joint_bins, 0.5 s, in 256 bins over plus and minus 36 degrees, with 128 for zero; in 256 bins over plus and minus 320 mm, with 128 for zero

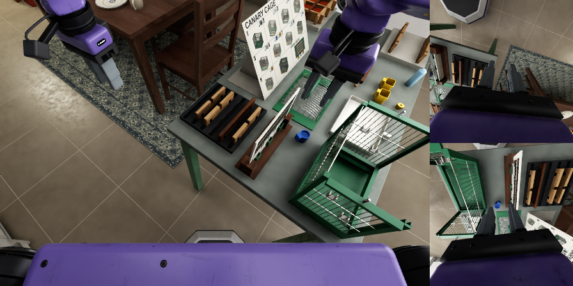R joints 153 49 47 114 -20 -104 112, 423 -219 309, 0 0 -100, 52 86 0, 30. L joints 164 25 19 103 -5 -85 17, 473 241 307, 0 0 -100, 52 85 0, 30. Torso joints 714. Base. Head 0 60. Camera 118 0 633, 50 0 -87, 0 -100 0

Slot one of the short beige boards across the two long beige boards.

128 127 128 128 128 128 128 82 129 128 128 128 128 128 128 82 128 142 127 107 128 128
